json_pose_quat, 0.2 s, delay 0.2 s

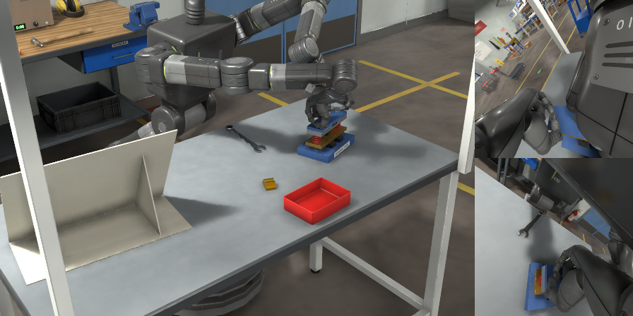R 564 -62 99, -1 0 -100, -90 43 0, 3, tips 20 34 106, 18 59 107, 6 45 63, -10 43 56, -22 42 51. L 562 65 101, 0 1 -100, -82 -57 -1, 5, tips 18 -33 106, 18 -61 108, 7 -45 62, -10 -43 56, -22 -42 51. Base. Camera 1408 -1533 909, -54 69 -47, 80 60 -4
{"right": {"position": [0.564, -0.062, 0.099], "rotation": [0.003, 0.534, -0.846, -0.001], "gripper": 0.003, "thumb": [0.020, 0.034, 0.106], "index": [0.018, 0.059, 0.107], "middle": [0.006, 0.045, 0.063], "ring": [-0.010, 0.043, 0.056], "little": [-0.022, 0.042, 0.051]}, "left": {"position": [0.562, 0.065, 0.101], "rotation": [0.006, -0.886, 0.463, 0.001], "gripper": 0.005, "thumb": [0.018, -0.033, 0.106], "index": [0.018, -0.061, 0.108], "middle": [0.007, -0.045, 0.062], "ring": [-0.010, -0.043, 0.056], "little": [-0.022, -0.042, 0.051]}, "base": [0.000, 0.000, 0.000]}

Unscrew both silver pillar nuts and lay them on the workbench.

{"right": {"position": [0.566, -0.059, 0.099], "rotation": [0.004, 0.534, -0.846, 0.000], "gripper": 0.000, "thumb": [0.017, 0.038, 0.104], "index": [0.019, 0.052, 0.104], "middle": [0.007, 0.045, 0.063], "ring": [-0.010, 0.044, 0.056], "little": [-0.021, 0.041, 0.051]}, "left": {"position": [0.564, 0.067, 0.101], "rotation": [0.006, -0.886, 0.464, 0.001], "gripper": 0.000, "thumb": [0.018, -0.035, 0.105], "index": [0.019, -0.057, 0.106], "middle": [0.007, -0.045, 0.063], "ring": [-0.010, -0.043, 0.057], "little": [-0.022, -0.042, 0.052]}}
